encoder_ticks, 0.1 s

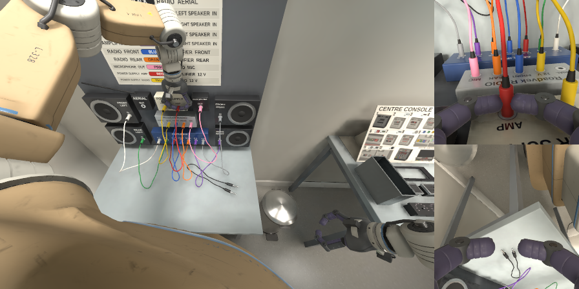R joints 73 59 -99 121 -48 -12 -22, 314 -219 171, 12 42 -90, -96 27 0, 20, tips 0 -19 130, 0 18 131. L joints 115 30 -134 68 -72 24 58, 479 409 317, 3 12 -99, -41 91 10, 6, tips 0 12 129, 0 -11 130. Torso joints 589. Base. Head 26 50. Camera 81 31 714, 57 28 -77, 43 -90 0
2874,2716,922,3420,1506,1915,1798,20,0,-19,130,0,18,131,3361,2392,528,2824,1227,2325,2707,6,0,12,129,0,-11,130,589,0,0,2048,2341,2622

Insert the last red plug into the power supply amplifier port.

2874,2715,923,3417,1505,1917,1798,20,0,-19,130,0,18,131,3359,2388,527,2813,1230,2325,2703,0,0,0,122,0,7,118,589,0,0,2048,2341,2622
